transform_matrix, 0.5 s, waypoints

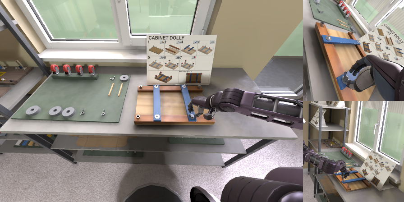R 397 -301 86, -1 -1 -100, 97 25 -1, 19, tips 13 24 104, 20 56 105, 6 55 105, -8 34 54, -18 33 48. Base. Head -15 49. Camera 125 -23 554, 63 -17 -75, -26 -97 0
matrix: -0.246 0.969 -0.006 0.397 0.969 0.246 -0.008 -0.301 -0.007 -0.007 -1.000 0.086; gripper: 0.019; thumb: 0.013 0.024 0.104; index: 0.020 0.056 0.105; middle: 0.006 0.055 0.105; ring: -0.008 0.034 0.054; little: -0.018 0.033 0.048
base: 0.000 0.000 0.000
head: -0.261 0.854

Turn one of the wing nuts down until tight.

matrix: -0.835 0.550 0.000 0.397 0.550 0.835 -0.009 -0.302 -0.005 -0.008 -1.000 0.086; gripper: 0.020; index: 0.019 0.055 0.105; middle: 0.006 0.054 0.105; ring: -0.008 0.034 0.055; little: -0.018 0.033 0.049
base: 0.000 0.000 -0.001
head: -0.259 0.854
